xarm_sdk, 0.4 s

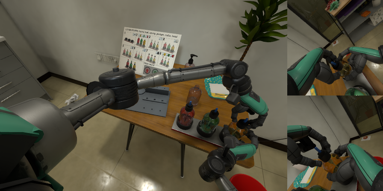R 508 -152 838, 96 11 -26, 11 -99 0, 54, tips 15 8 124, 24 76 125, 6 78 125, -10 43 56, -22 41 51. L 511 -145 888, 1 -2 -100, 2 100 -2, 24, tips 14 -27 124, 24 -70 125, 6 -62 124, -10 -43 56, -22 -42 51. Base. Head 27 39. Camera 128 39 1303, 61 35 -71, 45 -89 -5
right.set_servo_cartesian([507.7, -151.9, 837.8, -179.3, -75.2, 5.6])
right.set_gripper_position(475)
right.move_thumb(14.8, 8.2, 124.4)
right.move_index(24.2, 76.2, 125.1)
right.move_middle(6.1, 77.5, 124.5)
right.move_ring(-10.2, 42.6, 56.2)
right.move_little(-21.8, 41.5, 51.3)
left.set_servo_cartesian([511.0, -144.6, 888.0, -178.7, 0.4, 179.1])
left.set_gripper_position(213)
left.move_thumb(13.9, -27.1, 123.5)
left.move_index(23.7, -70.5, 125.2)
left.move_middle(6.1, -61.8, 123.6)
left.move_ring(-10.2, -42.9, 55.9)
left.move_little(-21.8, -41.7, 51.1)
base.move(0.0, 0.0, 0.0)
head.move(26.9, 38.9)

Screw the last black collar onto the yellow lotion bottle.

right.set_servo_cartesian([508.4, -152.2, 837.2, -179.3, -75.1, 5.6])
right.set_gripper_position(347)
right.move_thumb(14.3, 23.2, 123.4)
right.move_index(23.7, 71.5, 124.6)
right.move_middle(5.5, 70.1, 123.5)
right.move_ring(-10.6, 42.2, 55.7)
right.move_little(-21.1, 40.6, 52.1)
left.set_servo_cartesian([511.1, -144.6, 887.7, -178.7, 0.4, 179.1])
left.set_gripper_position(357)
left.move_thumb(14.9, -20.1, 124.5)
left.move_index(23.7, -74.5, 125.5)
left.move_middle(6.2, -74.8, 125.6)
left.move_ring(-10.3, -40.9, 61.9)
left.move_little(-21.1, -38.8, 57.4)
base.move(0.0, -0.1, 0.0)
